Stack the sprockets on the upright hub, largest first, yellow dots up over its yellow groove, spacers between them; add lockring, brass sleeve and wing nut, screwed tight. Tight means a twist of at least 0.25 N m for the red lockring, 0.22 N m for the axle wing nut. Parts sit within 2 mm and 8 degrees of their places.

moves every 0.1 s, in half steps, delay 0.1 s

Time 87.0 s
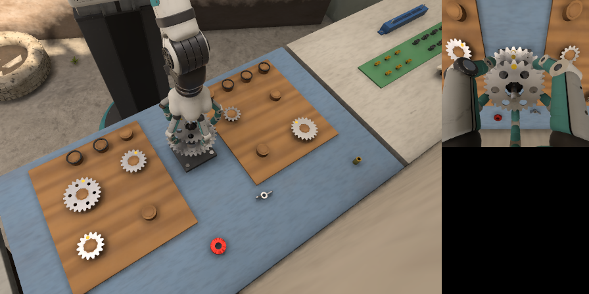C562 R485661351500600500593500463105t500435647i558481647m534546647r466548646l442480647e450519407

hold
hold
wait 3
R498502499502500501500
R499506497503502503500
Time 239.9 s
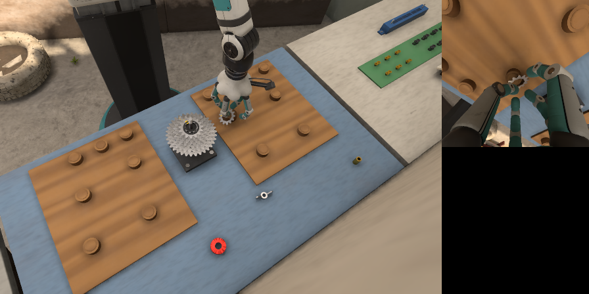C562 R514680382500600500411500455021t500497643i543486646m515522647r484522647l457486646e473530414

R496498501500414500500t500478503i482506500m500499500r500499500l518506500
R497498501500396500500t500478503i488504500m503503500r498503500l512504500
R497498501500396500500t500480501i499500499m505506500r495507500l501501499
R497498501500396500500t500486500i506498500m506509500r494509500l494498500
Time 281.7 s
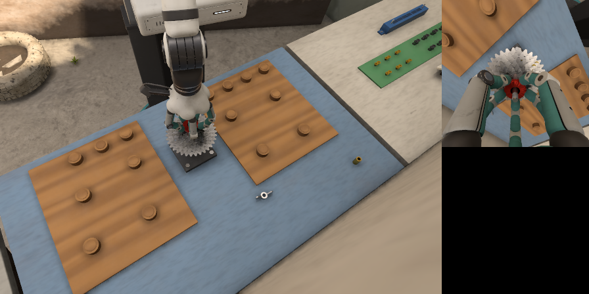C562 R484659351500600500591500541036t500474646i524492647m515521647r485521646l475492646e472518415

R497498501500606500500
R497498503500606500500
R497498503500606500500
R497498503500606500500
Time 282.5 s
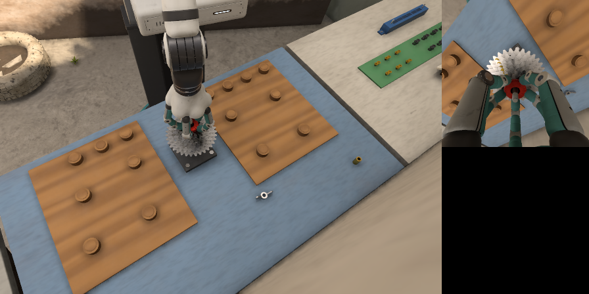C562 R485659351500600500541500409036t500474646i524492647m515521647r485521646l475492646e472518415

R497498503500606500500
R497498503500606500500
R497498503500606500500
R497496503500606500500
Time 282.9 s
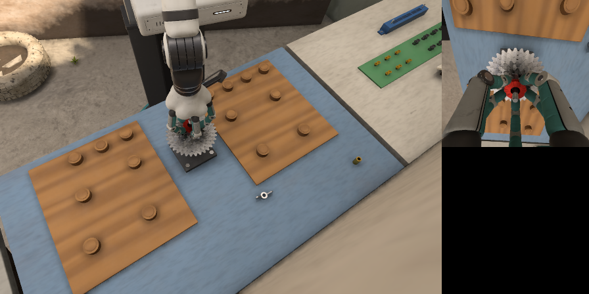C562 R485659351500600500464500407036t500474646i524492647m515521647r485521646l475492646e472518415

R497496503500606500500
R497498503500608500500
R497498503500608500500i481505490m490485491l517505492
R497496503500606500500
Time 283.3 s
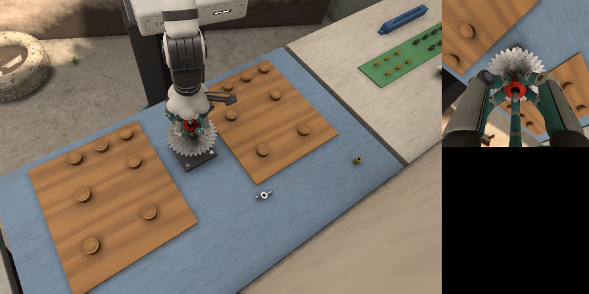C562 R484659351500600500409500459036t500474646i524492647m515521647r485521646l475492646e471518415

R499496504500606500500i481506490l515504493
R499498504500606500500
R497498501500606500500
R497496501500608500500
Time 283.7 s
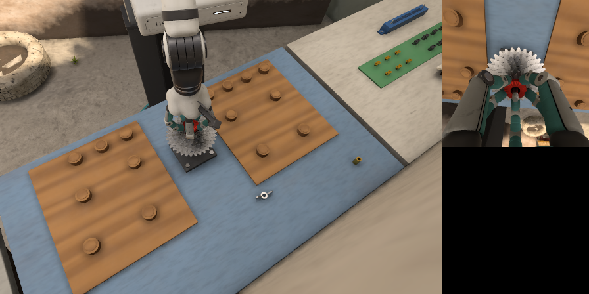C562 R484659351500600500407500536035t500475646i525492647m516520647r485521646l476493646e471518415

R497496501500608500500
R497498501500580500500
R497498501500536500500
R497496501500508500500
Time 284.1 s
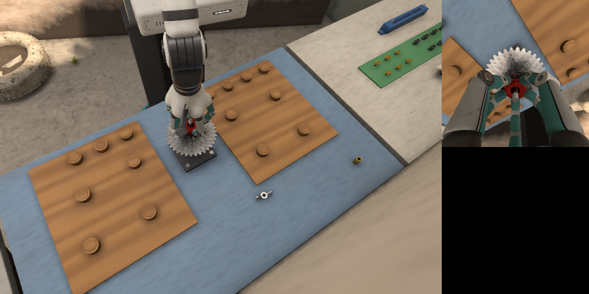C562 R484660351500600500453500588035t500474646i525492647m515521647r485521646l475492646e471518415

Rt500511495m489486492l516505492
Ri483506491m490487492r510486492l515505492
Rt500506497i491503496m495493496r505493496l508502496
R497498501500498500500t500501500i499500500m500499500r500499500l501500500
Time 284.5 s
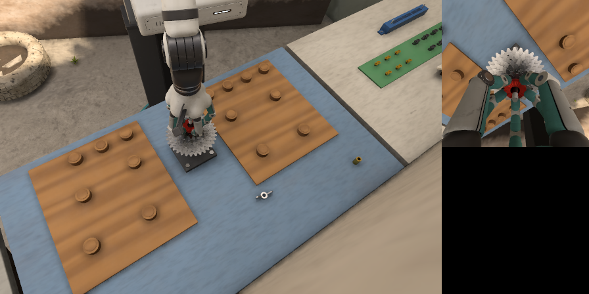C562 R484659351500600500456500590034t500475646i525492647m515520646r486520646l476492646e471518415

Rt500500499i500499500m500500499r500500499l501500500
R499498502500498500500i500499499m500500499r500500499l500500499
R499496502t500500499i500499499l500500499
R497492501500502500500i501499499m500500499r500500499l499500499
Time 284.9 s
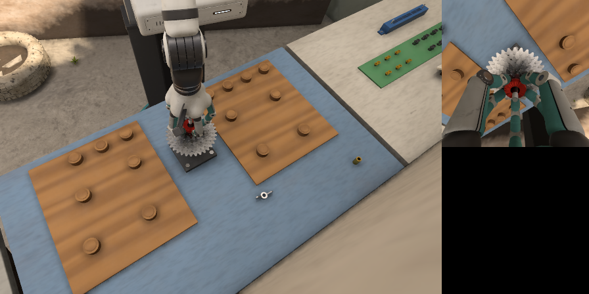C562 R484659351500600500455500589038t500472646i526492647m516522646r484522646l474492646e472518415

R497488501t500498500i502499500m501501500r499502500l498499500
R497484501m501501500
R499486502i502499500m501502500r499502500
Rt500499500m501502500r499501500
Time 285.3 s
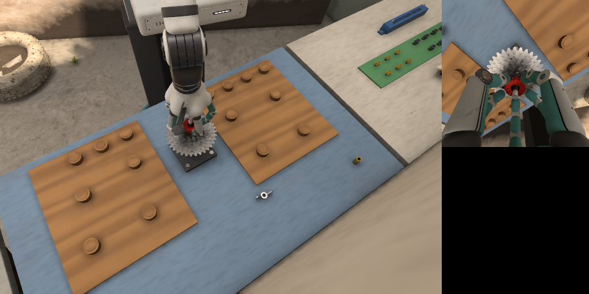C562 R484657351500600500456500590041t500471646i528491647m517522646r484523646l472491646e471517416

Ri501500500l499500500
R497498501t500499500m501502500
Rt500499501m500501501r499501501l499500501
R497498501500474500500t500503501i497501500m498498501r501498501l503501501
R497498501500432500500t500504500i495501500m497497500r502497500
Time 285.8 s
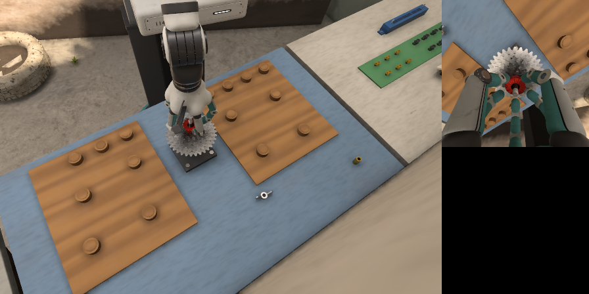C562 R484656351500600500456500590044t500470646i529491647m518525646r483524646l471491646e471517417

R497498501500404500500t500506500i495502500m497496500r503496500l505502500
R497498501500396500500t500501499i499500499m499499499r501499499l502500499
R499500502501396498500t500510496i488504494m492488494r508489494l514504494
R499500502501396498500t500501500i498501500m499498500r501498500l502500500
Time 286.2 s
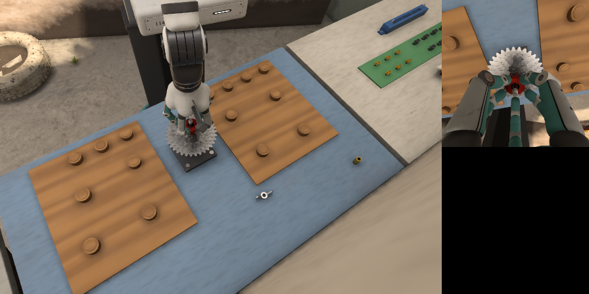C562 R484656351500600500412500548036t500475647i525492646m515521647r485521646l475492647e471517417

R497498501500396500500t500507497i490503496m494492496r506492496l510503495
R497498503500394500500t500496502i505498503m503504503r497504503l495499503
R497498503500394500500i504499502
R497498501500396500500t500496502r497504503
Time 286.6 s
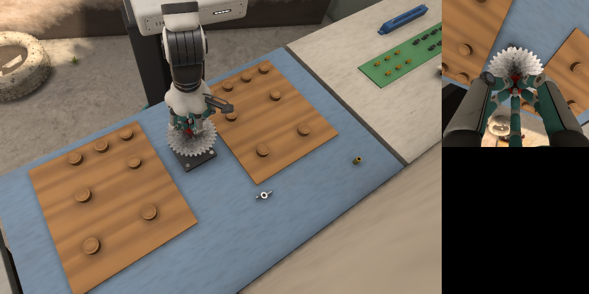C562 R484656351500600500404500473022t500480644i518494644m511515644r489515644l483494644e471517417

R497498501500396500500t500499501i502500501m501502501
R499498502501394498500
R499498502501394498500
R497500501500396500500
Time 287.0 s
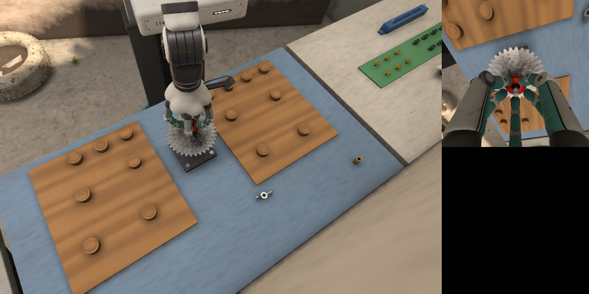C562 R484656351500600500450500414032t500476647i523493646m514519647r486519647l477493647e471517417

R497500501500396500500
R499498502500396500500
R497498501498396499500
R497498501498394499500
